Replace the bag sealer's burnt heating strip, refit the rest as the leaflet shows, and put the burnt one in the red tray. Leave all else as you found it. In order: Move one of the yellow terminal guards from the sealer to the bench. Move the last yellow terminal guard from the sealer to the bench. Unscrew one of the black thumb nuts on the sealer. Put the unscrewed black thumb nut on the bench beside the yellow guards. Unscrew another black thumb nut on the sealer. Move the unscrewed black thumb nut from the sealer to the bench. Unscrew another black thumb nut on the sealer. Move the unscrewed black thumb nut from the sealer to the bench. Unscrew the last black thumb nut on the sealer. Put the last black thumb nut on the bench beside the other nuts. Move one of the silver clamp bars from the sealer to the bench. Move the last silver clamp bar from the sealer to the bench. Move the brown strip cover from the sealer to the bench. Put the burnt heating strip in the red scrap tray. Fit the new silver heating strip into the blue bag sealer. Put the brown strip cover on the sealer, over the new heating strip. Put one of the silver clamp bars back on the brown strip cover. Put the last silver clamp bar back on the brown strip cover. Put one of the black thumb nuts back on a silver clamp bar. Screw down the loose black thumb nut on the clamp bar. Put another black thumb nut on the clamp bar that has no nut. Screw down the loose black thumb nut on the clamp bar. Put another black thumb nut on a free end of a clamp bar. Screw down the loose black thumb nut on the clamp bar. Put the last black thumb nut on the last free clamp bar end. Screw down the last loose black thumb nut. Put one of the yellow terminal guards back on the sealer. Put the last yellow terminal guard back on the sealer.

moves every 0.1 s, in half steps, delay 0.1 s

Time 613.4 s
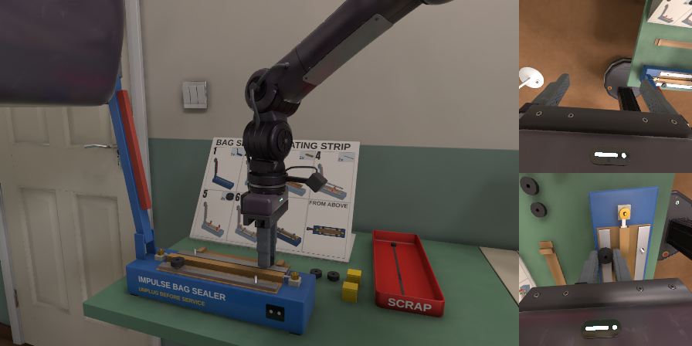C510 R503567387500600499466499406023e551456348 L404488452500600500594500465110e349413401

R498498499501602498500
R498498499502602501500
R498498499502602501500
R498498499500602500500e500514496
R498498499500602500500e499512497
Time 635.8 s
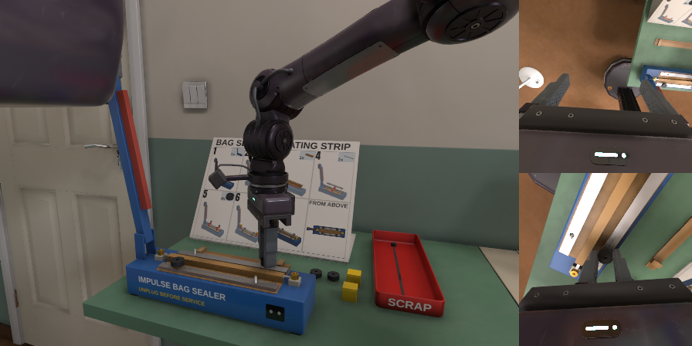C510 R503567387499600499474501596022e553468342 L404488452500600500594500465110e349413401

hold
hold
hold
R502500496
hold
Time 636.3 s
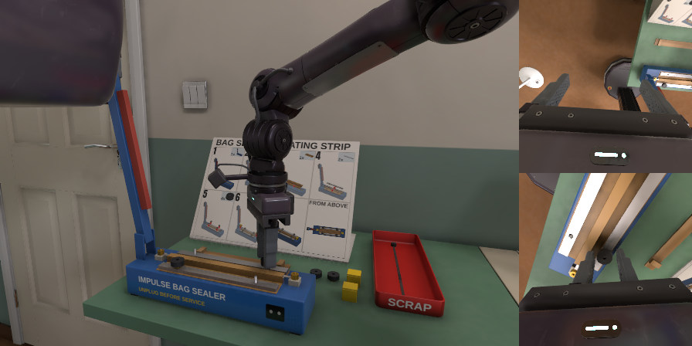C510 R503567388499600499474500597033e553468342 L404488452500600500594500465110e349413401

hold
hold
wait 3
R499496497
R501492498501500498500
R501484498
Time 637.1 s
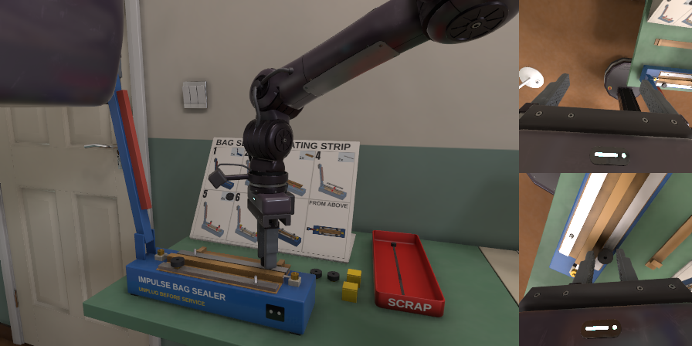C510 R503567387499600499474500597033e553468341 L404488452500600500594500465110e349413401

R503478499501500498500
R513472506501510498500
R525468517500520500500
R535480529500528500500
R542496532500532500500
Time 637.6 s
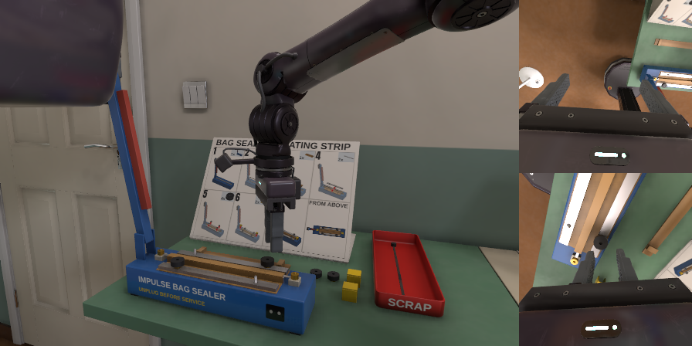C510 R507560391500600500485500599033e554465340 L404488452500600500594500465110e349413401

R544502533500532500500
R546502534500534500500
R546510534500534500500
R544518533500532500500
R544526533501532498500e488506519
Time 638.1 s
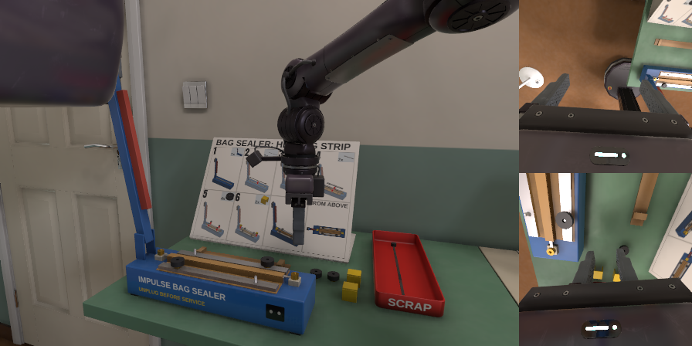C510 R519561399500600499514500599033e554466341 L404488452500600500594500465110e349413401

R542532532501532498500
R530538524502520501500
R521544512502508501500
R513542506501504498500
R505538503
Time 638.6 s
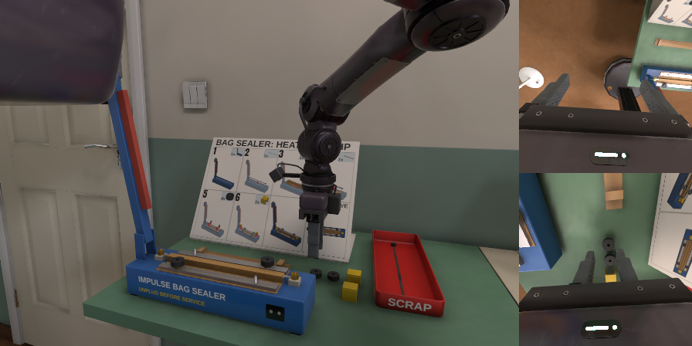C510 R529573407500600500536500593033e551469344 L404488452500600500594500465110e349412401

R502530501
R501524498
R501516498
R499510497
hold
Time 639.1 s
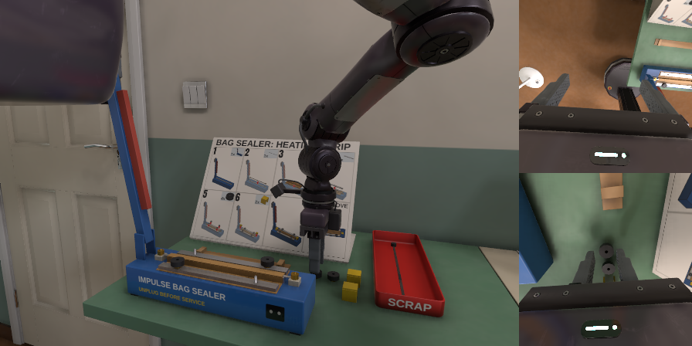C510 R530580408501600500536500593033e549473346 L404488452500600500594500465110e349412401

hold
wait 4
R498500499
R500504500
R501506498
R499506497
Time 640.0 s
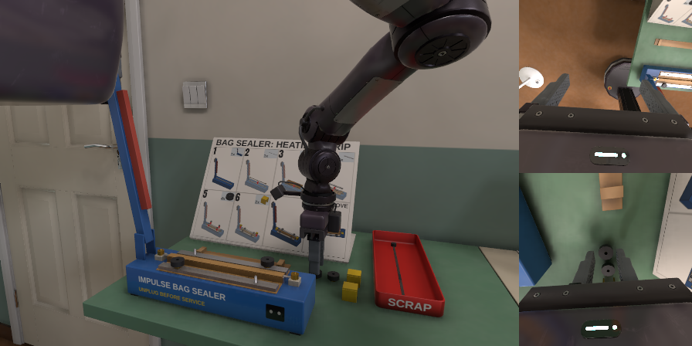C510 R530581408501600500536500593033e548474347 L404488452500600500594500465110e349412401

R498508499502500501500
R500508500
R501506498
R499506497
R499504497
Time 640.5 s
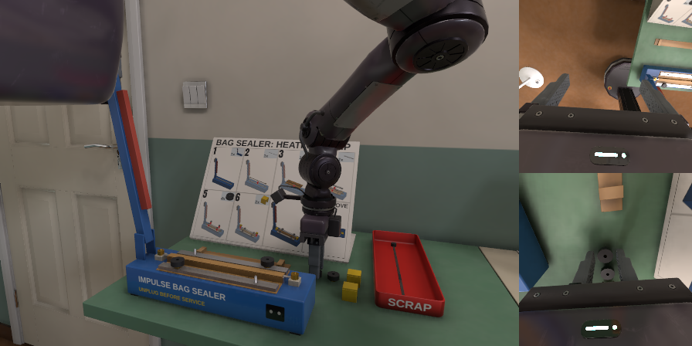C510 R530583408500600500536500593033e548475347 L404488452500600500594500465110e349412401

hold
R500500500
hold
R499498497
hold
hold
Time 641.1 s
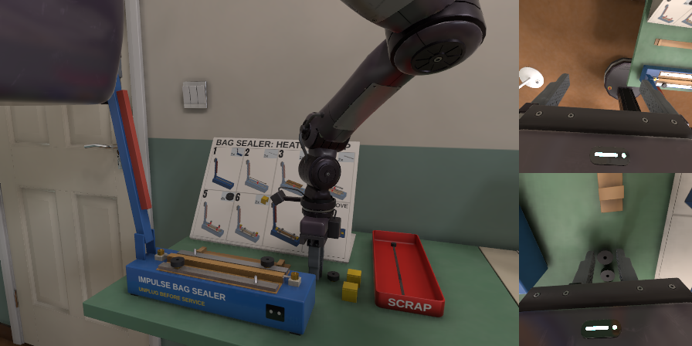C510 R529584409500600500536500593033e547476347 L404488452500600500594500465110e349412401

R501498498499500502496
hold
hold
hold
R499498497500500500496
hold
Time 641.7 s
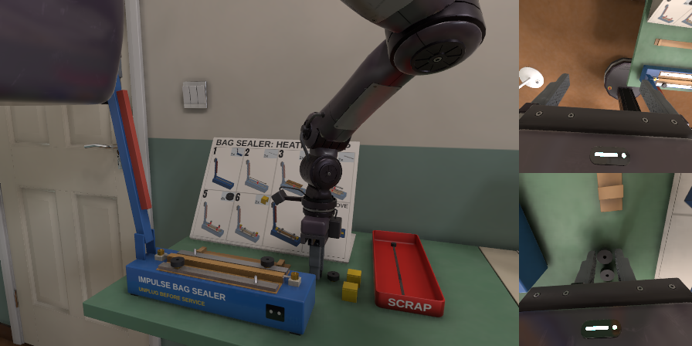C510 R530584409499600500536500593029e547476347 L404488452500600500594500465110e349412401

R499498497501500498496
hold
R499500497500500500496
hold
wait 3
R499492497
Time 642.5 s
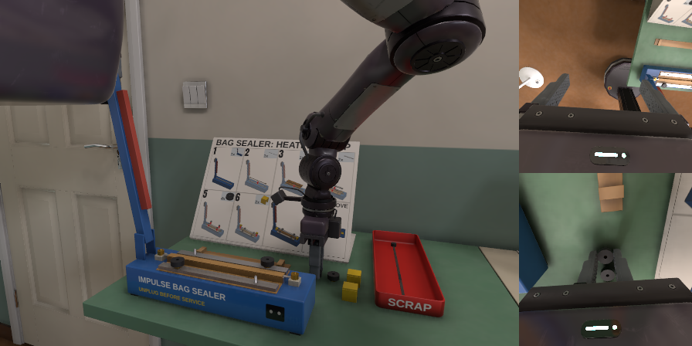C510 R530584409500600500536500593024e547476347 L404488452500600500594500465110e349412401

R499484497
R500472500502500501500
R498464499502496501500
R496462498500484500500
R493466496500472500500
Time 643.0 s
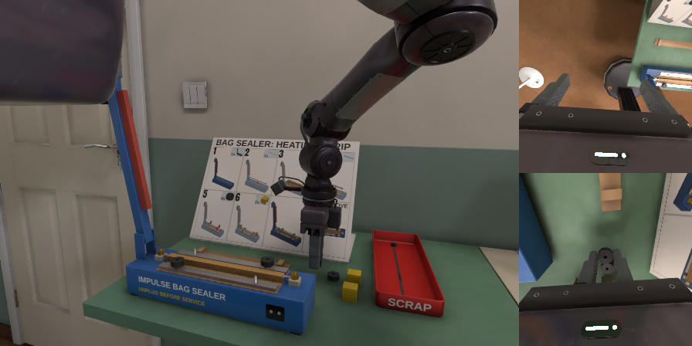C510 R529577409500600501533499594024e549473346 L404488452500600500594500465110e349412401

R488470496500466500500
R488468496500464500500e502476510
R490468497500464500500
R490468497500464500500
R488468496500466500500
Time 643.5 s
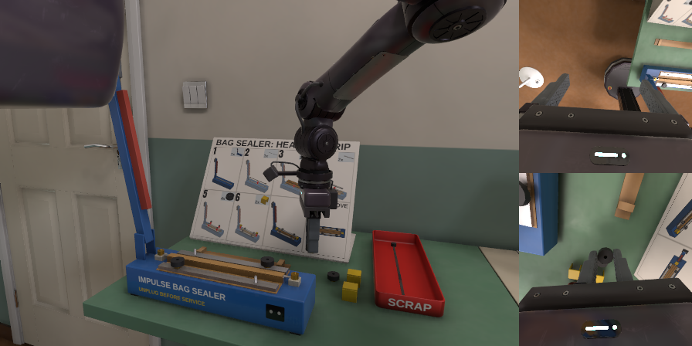C510 R527569408499600501501499600024e551467346 L404488452500600500594500465110e349413401

R487470496500464500500
R485478495500464500500
R480486495500464500500
R477490497500464500500
R475492497500466500500
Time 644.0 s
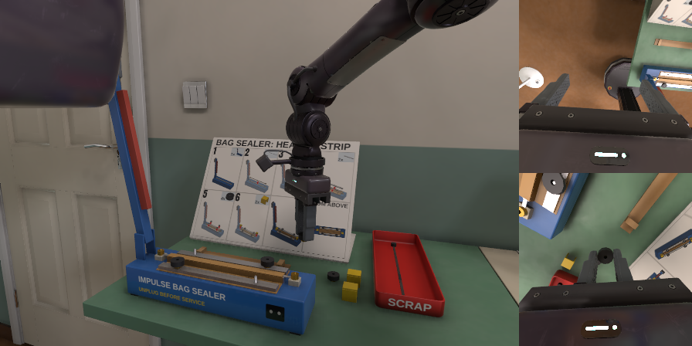C510 R522563408499600500466499594024e551463346 L404488452500600500594500465110e349413401

R473494496500466500500
R474494494500464500500
R474494494500464500500
R474492494500464500500
R476492495500464500500e490490515
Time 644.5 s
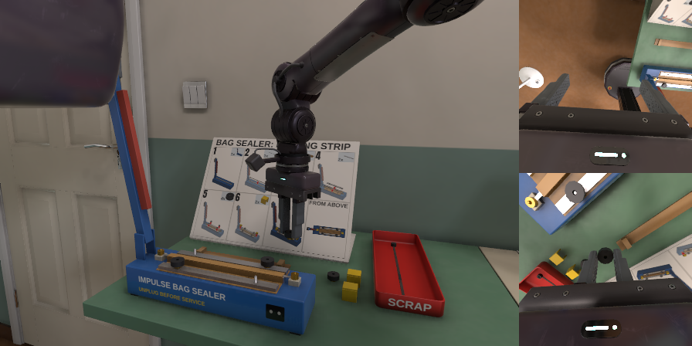C510 R515561407499600500436500577024e550462349 L404488452500600500594500465110e349413401

R476494495500464500500e490488515
R474494494502464501500e490492515
R474494494502464501500
R474494494500466500500
R474494494500466500500
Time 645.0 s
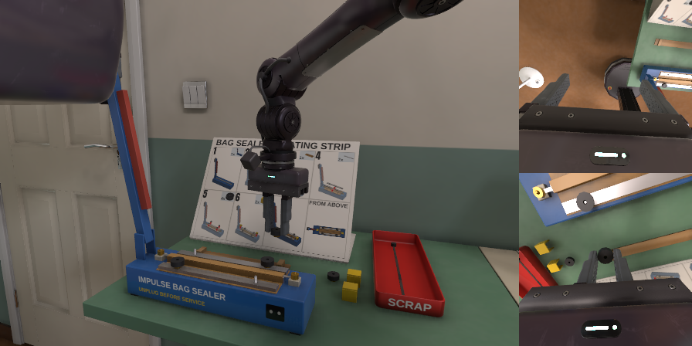C510 R509560406499600500415499553024e548459351 L404488452500600500594500465110e349412401

R474492494500464500500
R474494494500464500500
R471496495500464500500
R470496497500464500500
R469498496500464500500
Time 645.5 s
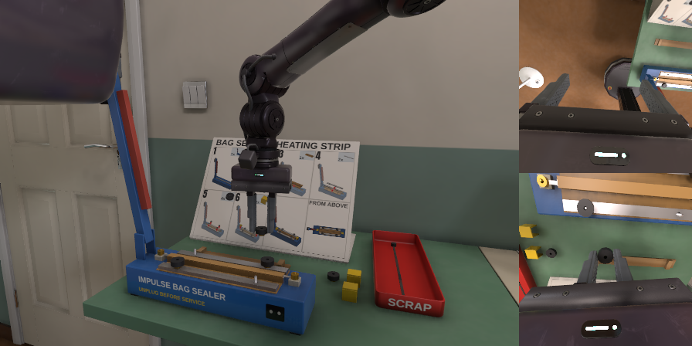C510 R500559405499600500401499517024e546457355 L404488452500600500594500465110e349412401

R468500493500466500500
R468500493500466500500
R468500493500464500500
R468500493500464500500e481492520
R470500494500464500500e480490523
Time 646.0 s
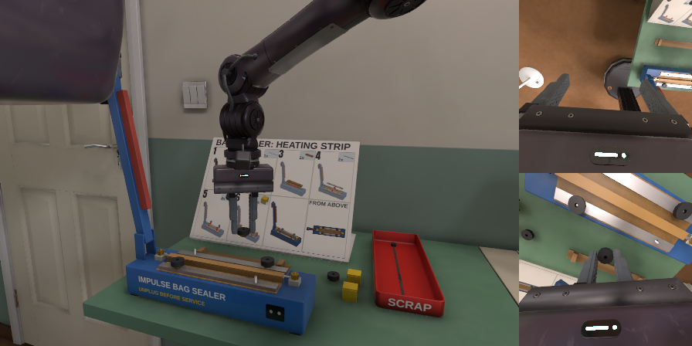C510 R491559404500600499402500482024e541457360 L404488452500600500594500465110e349412401

R470500494500464500500
R468498493499464502500
R470498494501464503500
R470502492500464500500
R470500494500466500500
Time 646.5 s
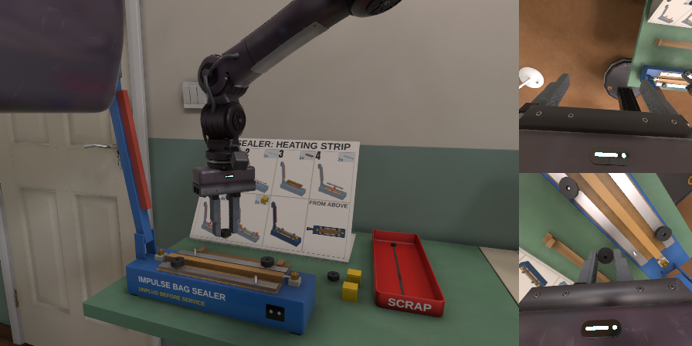C510 R483559403499600499412499452024e536455365 L403488452500600500594500465110e350414400

R467498495500466500500
R468500493500464500500
R468500493502464501500
R467500495502466501500
R471502495500468500500
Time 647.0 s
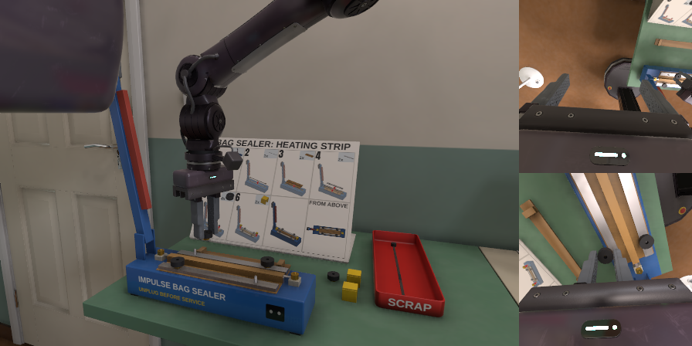C510 R473560401500600499436499423024e530454370 L403488452500600500594500465110e350414400

R479508494500482500500
R485512495
R493514496500500500500
R499512497
R501508498
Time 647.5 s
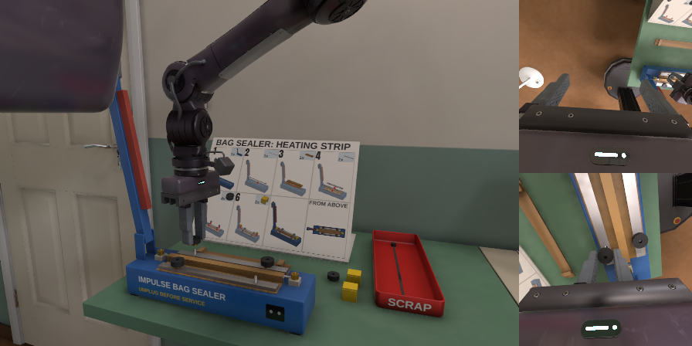C510 R468562401500600499445499416024e525455373 L403488452500600500594500465110e350414400

R501504498
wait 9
R502498496
hold
hold
hold
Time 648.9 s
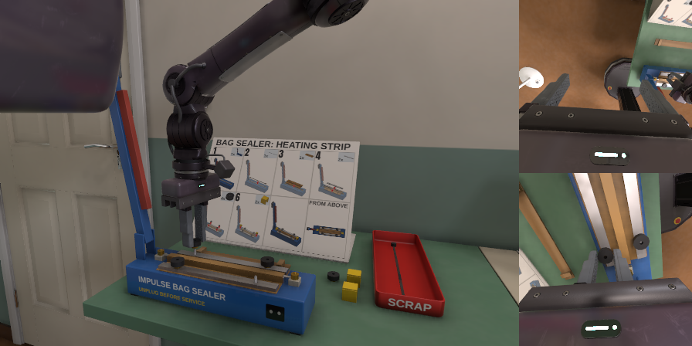C510 R468564401500600499445499416024e525456373 L403488452500600500594500465110e350414400

R502500496
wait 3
R500502496
R500504496
R501502498
R501502498
R501502498
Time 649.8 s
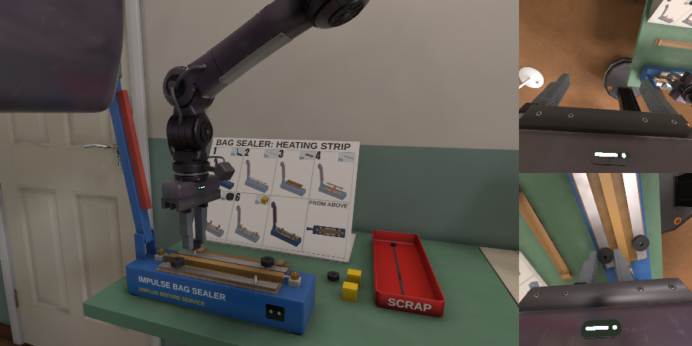C510 R468564401500600499445499416024e525457373 L403488452500600500594500465110e350414400

R502502496
R502502496
R501504498
hold
R501502498
